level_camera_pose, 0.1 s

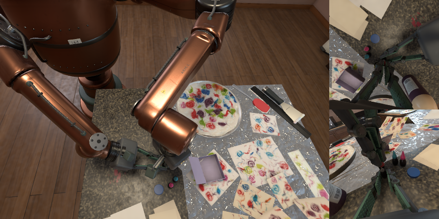R 33 661 139, 85 52 -9, -11 0 -99, 19. L 47 596 137, 0 100 1, -61 -1 79, 5. Camera 684, 6 87 50, 100 -7 0
R508665285585552491489500401019 L512649284500600501439499579005

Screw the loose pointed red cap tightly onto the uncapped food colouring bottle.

R508665285585552491489500401000 L512652285500600501439499579000
